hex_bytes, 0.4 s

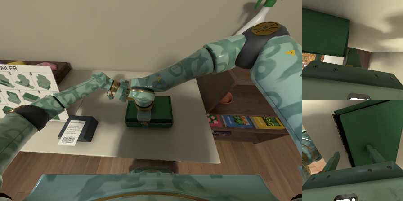R -25 442 217, 0 100 5, 3 -5 100, 83. L -81 474 380, 85 53 -3, 3 0 100, 0. Base. Head 0 54. Camera 1316, 0 81 58, 100 0 0

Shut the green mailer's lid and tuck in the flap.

7FF7FB8678607FD800405800800800800800800FFD800800800800800
